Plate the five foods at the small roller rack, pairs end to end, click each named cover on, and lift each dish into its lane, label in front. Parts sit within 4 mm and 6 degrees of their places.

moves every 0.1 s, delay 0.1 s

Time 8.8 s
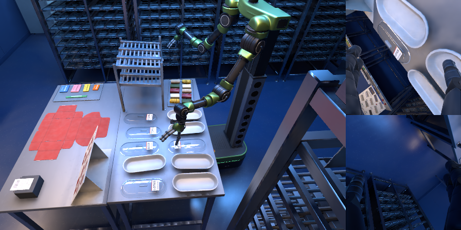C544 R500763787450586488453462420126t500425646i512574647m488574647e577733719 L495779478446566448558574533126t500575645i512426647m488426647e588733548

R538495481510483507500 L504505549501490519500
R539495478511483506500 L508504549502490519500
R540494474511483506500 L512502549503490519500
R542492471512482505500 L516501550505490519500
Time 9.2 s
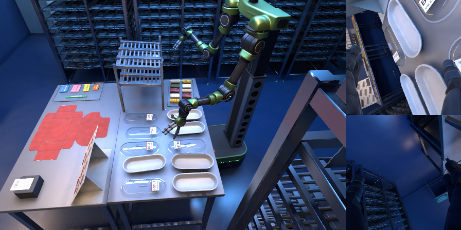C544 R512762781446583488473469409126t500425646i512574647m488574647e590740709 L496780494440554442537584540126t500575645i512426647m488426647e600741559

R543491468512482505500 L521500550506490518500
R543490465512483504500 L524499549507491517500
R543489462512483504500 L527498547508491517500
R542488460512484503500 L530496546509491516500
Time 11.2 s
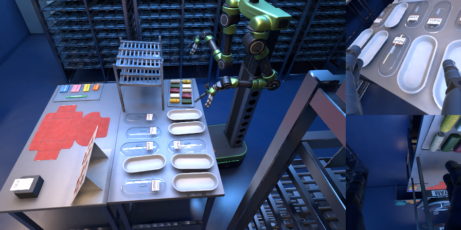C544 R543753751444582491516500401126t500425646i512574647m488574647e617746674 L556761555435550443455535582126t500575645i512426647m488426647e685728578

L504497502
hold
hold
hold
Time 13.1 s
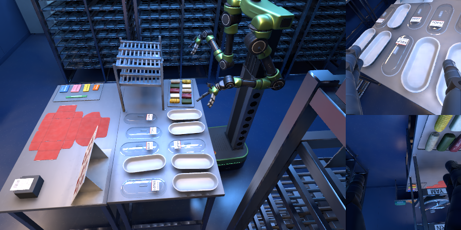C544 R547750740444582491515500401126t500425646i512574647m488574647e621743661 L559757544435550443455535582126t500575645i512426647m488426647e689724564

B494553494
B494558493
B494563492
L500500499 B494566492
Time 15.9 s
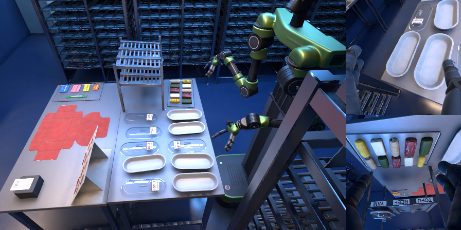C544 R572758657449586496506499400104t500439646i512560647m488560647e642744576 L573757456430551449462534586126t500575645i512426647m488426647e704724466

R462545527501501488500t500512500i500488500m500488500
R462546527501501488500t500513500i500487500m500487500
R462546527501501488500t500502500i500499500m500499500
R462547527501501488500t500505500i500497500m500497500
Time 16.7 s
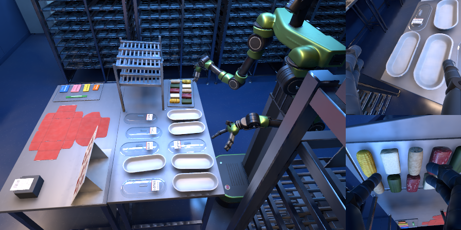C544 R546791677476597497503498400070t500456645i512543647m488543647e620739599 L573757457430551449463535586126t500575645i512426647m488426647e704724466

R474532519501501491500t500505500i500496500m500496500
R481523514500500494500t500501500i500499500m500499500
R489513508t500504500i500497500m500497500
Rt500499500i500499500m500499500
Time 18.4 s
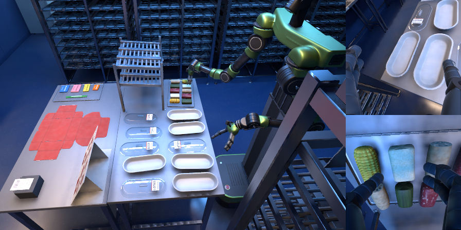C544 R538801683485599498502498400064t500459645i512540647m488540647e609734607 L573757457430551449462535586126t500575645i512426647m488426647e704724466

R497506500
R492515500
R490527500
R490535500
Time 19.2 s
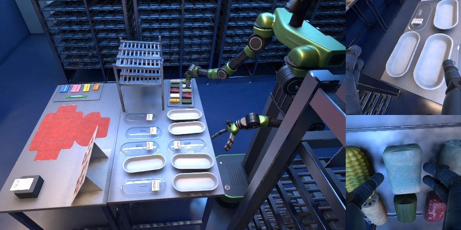C544 R535815683485599498502498400052t500465646i512534647m488534647e603729612 L572757457430551449462535586126t500575645i512426647m488426647e704724466

R501501498t500512500i500488500m500488500
Rt500502500i500499500m500499500
Rt500505498i500498499m500498499
Rt500506498
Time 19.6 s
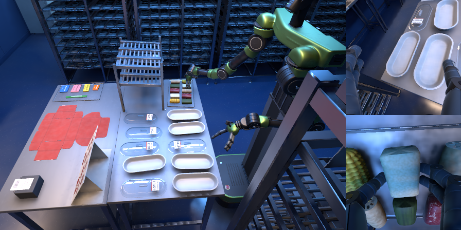C544 R535816683485599498502498400049t500467646i512532647m488532647e603729612 L573757457430551449462535586126t500575645i512426647m488426647e704724466

Rt500508498i500495499m500495499
hold
R501494499
R501486499
R501472499
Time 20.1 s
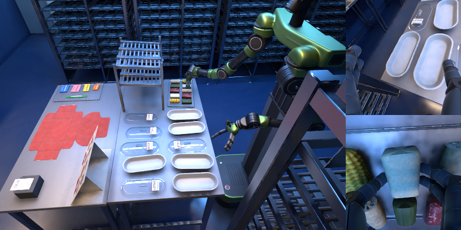C544 R535815683485599498502498400046t500468645i512531647m488531647e603730611 L573757457430551449462535586126t500575645i512426647m488426647e704724466

R501457497
R503452485
R504456468
R507469450499499500500
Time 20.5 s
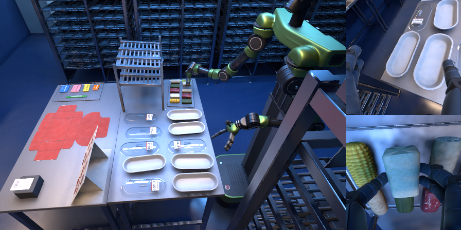C544 R535803681485599498502498400045t500469645i512531647m488531647e608734606 L572757457430551449462535586126t500575645i512426647m488426647e704724466

R508483439
R509492433
R509498432
R509499431i500495499m500495499
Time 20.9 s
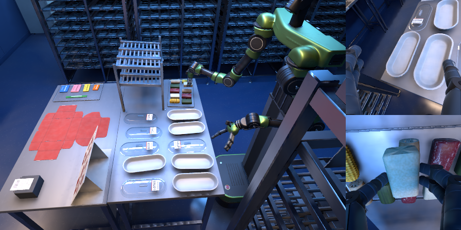C544 R537797662485599498503498400044t500470645i512531647m488531647e617740594 L573757456430551449462535586126t500575645i512426647m488426647e704724466

R509500432
R509500431500499500500
R509500431
R510500431
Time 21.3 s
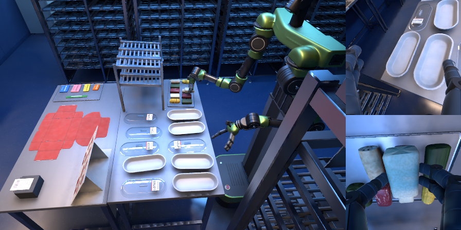C544 R539798639485599498503498400043t500470645i512530646m488530646e627743584 L573757456430551449462535586126t500575645i512426647m488426647e704724466

R509500432499499500500
R509500432
R509501432
R509501432
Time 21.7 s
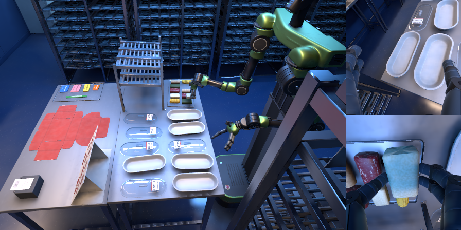C544 R542798614485599498504499400043t500470645i512530646m488530646e636744579 L573757456430551449462535586126t500575645i512426647m488426647e704724466

R509501432
R509500434
R508500436499499500500
R508500445
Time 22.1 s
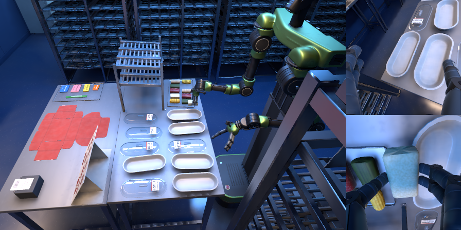C544 R545798593485599498504499400043t500470645i512530646m488530646e640744578 L573757456430551449462535586126t500575645i512426647m488426647e704724466

R506500457
R504500471
hold
hold
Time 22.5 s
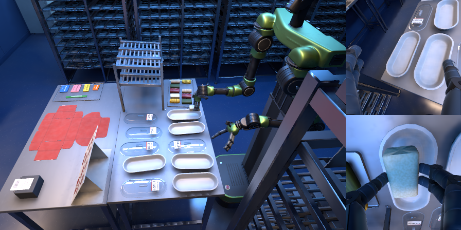C544 R546798581485599498505498400043t500470645i512530646m488530646e641744578 L573757456430551449462534586126t500575645i512426647m488426647e704724466

hold
hold
hold
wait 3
R500500500
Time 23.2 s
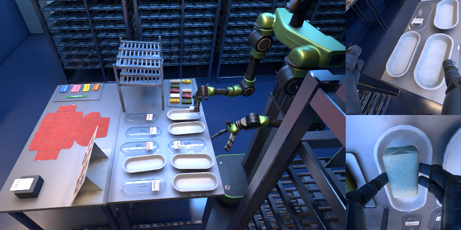C544 R546798581485599497505498400043t500470645i512530646m488530646e641744578 L573757456430551449462534586126t500575645i512426647m488426647e704724466

hold
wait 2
R495502499
R489505499
R482513498
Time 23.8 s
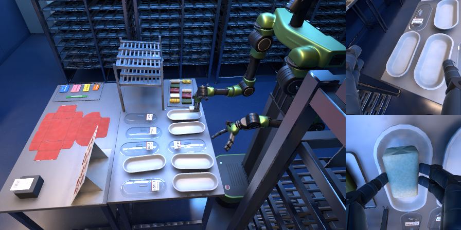C544 R545799580485599497505498400043t500470645i512530646m488530646e639744578 L573757456430551449462534586126t500575645i512426647m488426647e704724466

R479520497500500499500
R483527497
R490531498
R497529499
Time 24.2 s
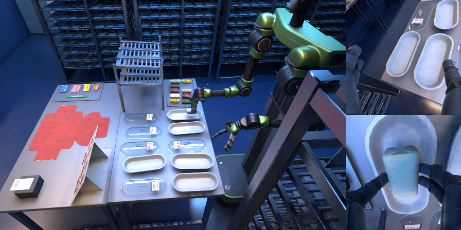C544 R539807580486599497505498400043t500470645i512530646m488530646e632743577 L572757456430551449462534586126t500575645i512426647m488426647e704724466

R500522500
R501513500
hold
hold
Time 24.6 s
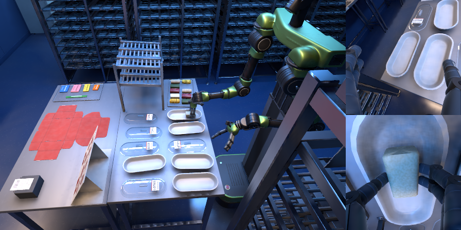C544 R539813580486599497505498400043t500470645i512530646m488530646e631743577 L573757456430551449462534586126t500575645i512426647m488426647e704724466

hold
hold
R501501500500499501500
R501502500
R501503500
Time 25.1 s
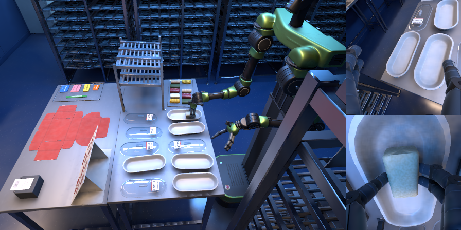C544 R539814580486599497506498400043t500470645i512530646m488530646e632743577 L573757456430551449462534586126t500575645i512426647m488426647e704724466

R501502500t500503500i500497500m500497500
Rt500501500i500499500m500499500
Rt500499500i500501500m500501500
Rt500498500i500502500m500502500
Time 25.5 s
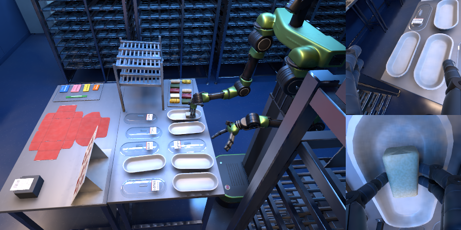C544 R539815579485599497506498400044t500469645i512530647m488530647e632743577 L573757456430551449462534586126t500575645i512426647m488426647e704724466

Rt500497500i500504500m500504500
Rt500496500i500505500m500505500
Rt500495500i500505500m500505500
hold
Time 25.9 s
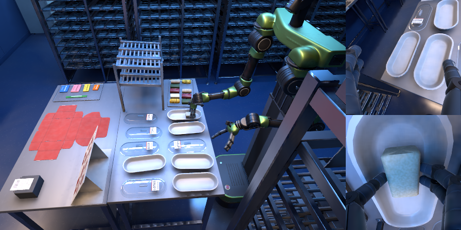C544 R539815579485599497506498400053t500465645i512535647m488535647e632743577 L573757456430551449462534586126t500575645i512426647m488426647e704724466

hold
hold
Ri500501500
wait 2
R501491500
R500481501t500496500i500504500m500504500
R498467506
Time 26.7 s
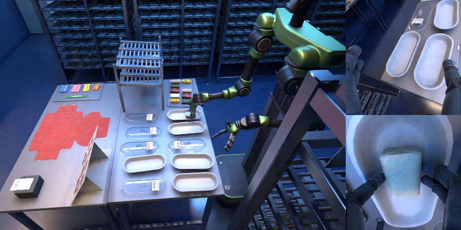C544 R539812580485599497506498400058t500462645i512537647m488537647e632743577 L573757456430551449462534586126t500575645i512426647m488426647e704724466

R494459513500501499500i500503500
R488464529
R480476544
R475488555501501500500
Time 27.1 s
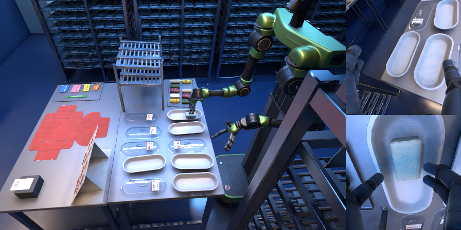C544 R536802585486599497505497400064t500459645i512540646m488540647e630743578 L573757456430551449462534586126t500575645i512426647m488426647e704724466

R473496560
R472499562
R473501563
R473501563
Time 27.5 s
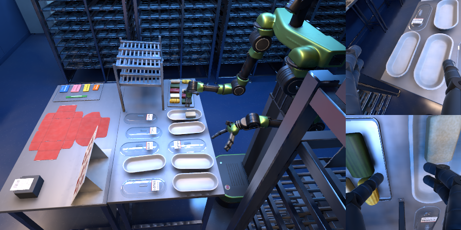C544 R526800607486599497505498400064t500459645i512540646m488540647e620742581 L573757456430551449463534586126t500575645i512426647m488426647e704724466

R473501563500501501500
R473500562
R473500562
R474500559501501501500
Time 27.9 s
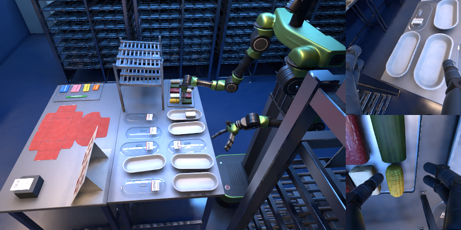C544 R518801625486599497504497400064t500459645i512540646m488540647e608738587 L573757456430551449463534586126t500575645i512426647m488426647e704724466

R476500556
R481500545
R486499533
R492498519
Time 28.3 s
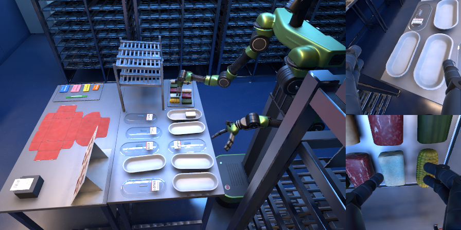C544 R510802642485599497503497400064t500459645i512540646m488540647e598732595 L572757457430551449463535586126t500575645i512426647m488426647e704724466

hold
hold
R501499500
hold
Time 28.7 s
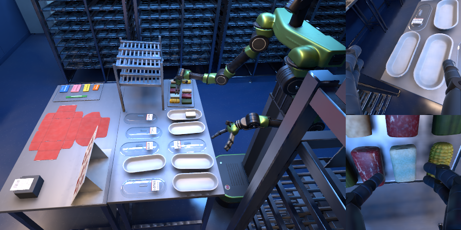C544 R509801645485599498503498400064t500459645i512540646m488540647e596731596 L573757456430551449462535586126t500575645i512426647m488426647e705724466

hold
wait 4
R497505498
R493514497
R490525497
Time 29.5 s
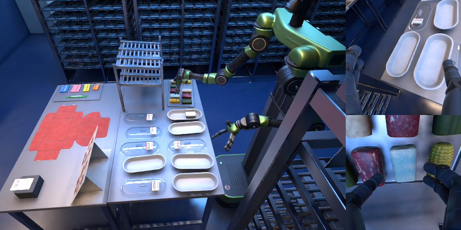C544 R508803645485599498503498400064t500459645i512540646m488540647e595730597 L573757456430551449462535586126t500575645i512426647m488426647e704724466

R491533497
R494533498
R498527498
R500516499
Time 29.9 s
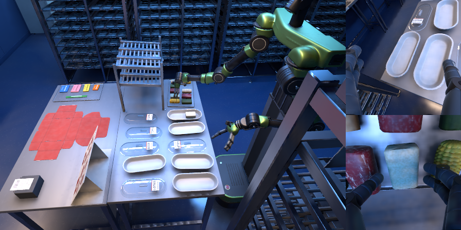C544 R505813645485599497503498400064t500459645i512540646m488540647e589726599 L572757456430551449462535586126t500575645i512426647m488426647e704724466

R501507499
hold
Rt500504500i500496500m500496500
Rt500512500i500488500m500488500
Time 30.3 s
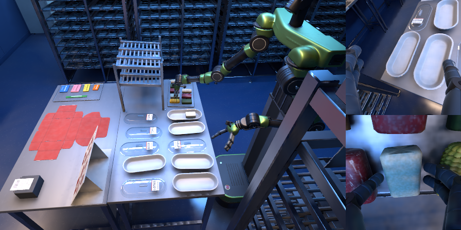C544 R505815644485599498503498400064t500459645i512540647m488540647e588725599 L573757456430551449462534586126t500575645i512426647m488426647e705724466

Ri500488500m500488500
Rt500512500i500488500m500488500
Rt500501500i500499500m500499500
Rt500504499i500497499m500497499
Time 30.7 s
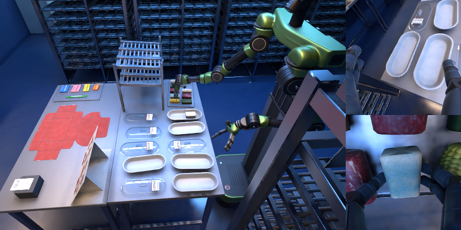C544 R505816644485599498503498400049t500466646i512532647m488532647e588725599 L573757456430551449462535586126t500575645i512426647m488426647e704724466

Rt500505499
Rt500507499i500495499m500495499
hold
hold
Ri500495499
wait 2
R501490500
R501480499
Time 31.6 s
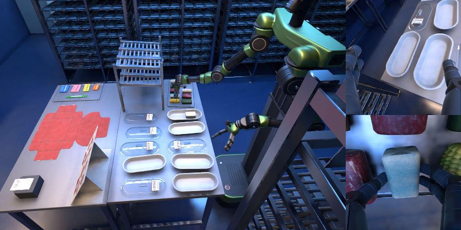C544 R505815644485599498503498400045t500469645i512531646m488531647e588725599 L572757456430551449462535586126t500575645i512426647m488426647e705724466

R501464498t500506499i500495499m500495499
R502453493
R506453479500499500500
R512461462
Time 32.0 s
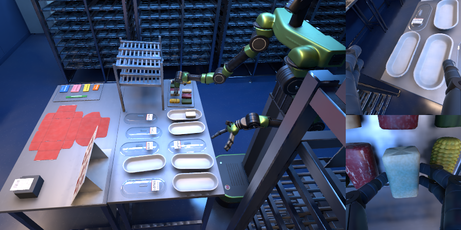C544 R505803643485599498503498400044t500469645i512530646m488530646e594730596 L573757457430551449462535586126t500575645i512426647m488426647e705724466

R517476447
R519488439
R520496436
R521500435499499499500
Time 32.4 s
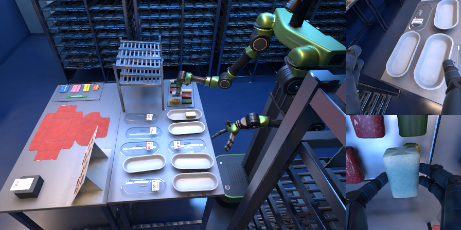C544 R511797624485599498504499400043t500470645i512530646m488530646e604736587 L573757456430551449462535586126t500575645i512426647m488426647e704724466

R521501435
R521501435
R521500435
R521500435500499500500
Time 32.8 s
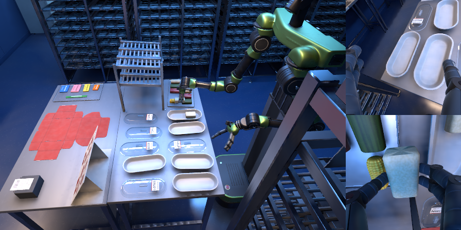C544 R517798603486599498505498400043t500470645i512530646m488530646e612740580 L573757456430551449462535586126t500575645i512426647m488426647e704724466

R520500438
R519501442
R516500453
R512500465
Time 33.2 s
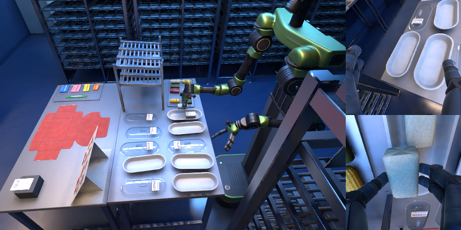C544 R523798584485599498505499400043t500470645i512530646m488530646e618741576 L573757456430551449462534586126t500575645i512426647m488426647e704724466

R507500480
hold
R502499497
hold
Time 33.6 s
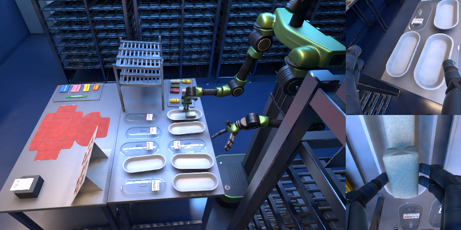C544 R524798579486599498505498400043t500470645i512530646m488530646e619741575 L573757456430551449462534586126t500575645i512426647m488426647e704724466

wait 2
R494502500
R486505499
R475511498499500501500
R468517497
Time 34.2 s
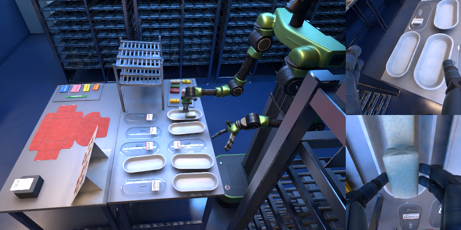C544 R522799579486599497506498400043t500470645i512530646m488530646e615740575 L573757456430551449462534586126t500575645i512426647m488426647e704724466

R473526498
R483532499
R493531500
R498525500
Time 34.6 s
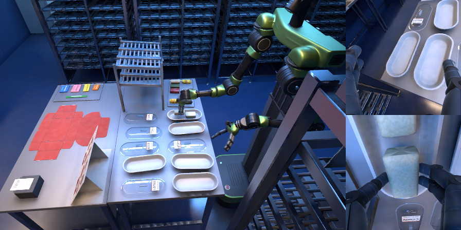C544 R513808578485599497506497400043t500470645i512530646m488530646e607738574 L572757456430551449463535586126t500575645i512426647m488426647e704724466

R500515500
R501507500
hold
hold
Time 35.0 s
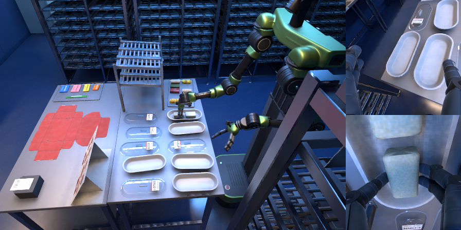C544 R513814578485599497506497400043t500470645i512530646m488530646e605737574 L573757456430551449462534586126t500575645i512426647m488426647e705724466

hold
hold
R501500500
R501501500
R501502500
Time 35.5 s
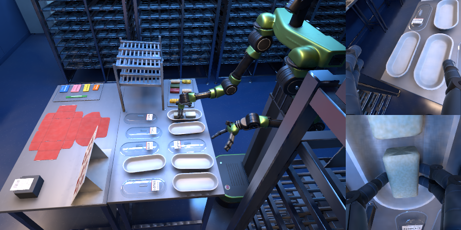C544 R513814578485599497506497400043t500470645i512530646m488530646e605737574 L573757456430551449462534586126t500575645i512426647m488426647e704724466

R501502500t500504499i500497500m500497500
Rt500501500i500499500m500499500
Rt500499500i500501500m500501500
Rt500497500i500502500m500502500
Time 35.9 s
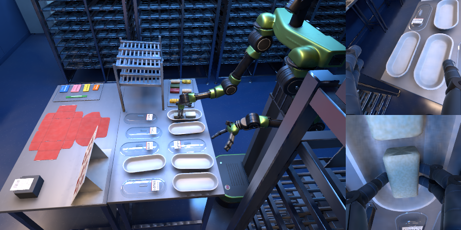C544 R513815578485599497506497400044t500470645i512530646m488530647e605737574 L573757456430551449462534586126t500575645i512426647m488426647e704724466

Rt500496500i500503500m500504500
Rt500496500i500504500m500504500
Rt500495500i500505500m500505500
hold
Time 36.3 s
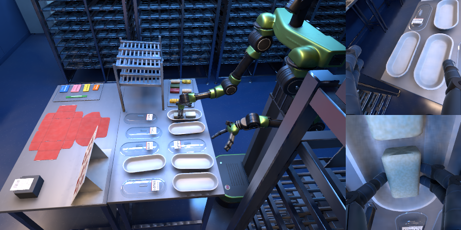C544 R513815578485599497506497400053t500465645i512535646m488535647e605737574 L573757456430551449462534586126t500575645i512426647m488426647e704724466

R501500500
hold
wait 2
R501491500501499500500
R501481501t500501500i500499500m500499500
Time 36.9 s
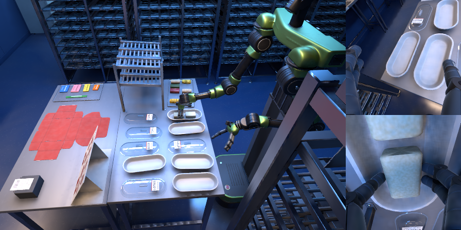C544 R513814578485599497506498400057t500462645i512537646m488537647e605737574 L573757456430551449462534586126t500575645i512426647m488426647e704724466

R500467506501500500500t500504500i500497500m500497500
R499459513t500501500i500499500m500499500
R497463529500502500500t500504500i500497500m500497500
R496474545t500499500i500500501m500499500
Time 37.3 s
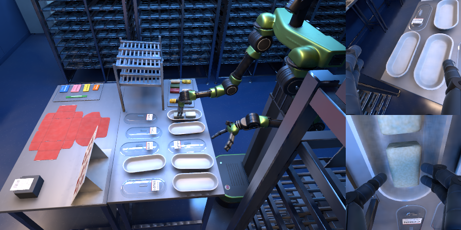C544 R513805580485599498506498400054t500465645i512535646m488535647e607738575 L573757456430551449462534586126t500575645i512426647m488426647e704724466

R495487558500502500500i500500501m500500499
R494494564500503500500i500501500m500501500
R494498566
R493499566501503500500
